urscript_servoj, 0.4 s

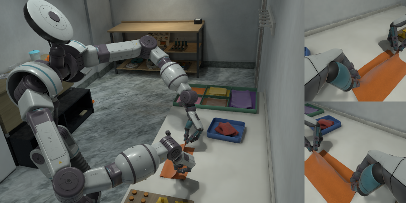R joints 60 42 -58 95 67 -63 38, 677 -104 68, -38 35 -86, 92 25 -31, 0, tips 20 44 153, 30 60 154, 6 61 154. L joints 106 42 -123 88 115 -31 16, 699 142 71, -43 -28 -86, -87 40 30, 0, tips 21 -48 154, 31 -64 155, 6 -61 154. Torso joints 531. Base. Camera 832 -1210 1024, -21 87 -45, 98 20 -7
servoj([1.0494, 0.7355, -1.0036, 1.6636, 1.1780, -1.1015, 0.6699]) # right
rq_move(255) # right
set_thumb([0.020, 0.044, 0.153]) # right
set_index([0.030, 0.060, 0.154]) # right
set_middle([0.006, 0.061, 0.154]) # right
servoj([1.8431, 0.7303, -2.1503, 1.5303, 2.0023, -0.5455, 0.2741]) # left
rq_move(255) # left
set_thumb([0.021, -0.048, 0.154]) # left
set_index([0.031, -0.064, 0.155]) # left
set_middle([0.006, -0.061, 0.154]) # left
set_torso([0.531])
set_base([0.000, 0.000, 0.0000])

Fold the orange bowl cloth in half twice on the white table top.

servoj([1.0552, 0.7129, -1.0052, 1.6080, 1.2089, -1.1117, 0.6374]) # right
set_thumb([0.022, 0.051, 0.151]) # right
set_index([0.029, 0.056, 0.153]) # right
set_middle([0.006, 0.060, 0.153]) # right
servoj([1.8031, 0.7106, -2.1139, 1.4684, 2.0485, -0.5935, 0.2273]) # left
rq_move(254) # left
set_thumb([0.022, -0.063, 0.149]) # left
set_index([0.029, -0.053, 0.152]) # left
set_middle([0.006, -0.059, 0.153]) # left
set_base([0.000, 0.000, 0.0001])
